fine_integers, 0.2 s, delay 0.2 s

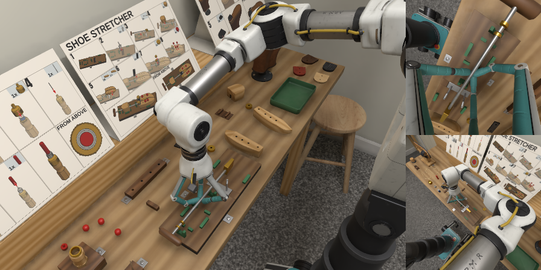R 408 74 32, -9 0 -100, 99 -7 -9, 3, tips 0 -12 167, 4 3 167, -5 3 167. Base. Camera 125 551 835, 36 -62 -69, -87 -50 0
40791,7374,3172,-22512,-21002,950,272,0,-1216,16674,425,319,16689,-471,340,16650,0,0,0

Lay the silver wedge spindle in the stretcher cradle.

40687,7321,674,-22113,-20631,1714,0,0,-544,16289,-439,-248,16119,262,-149,16169,3,0,0
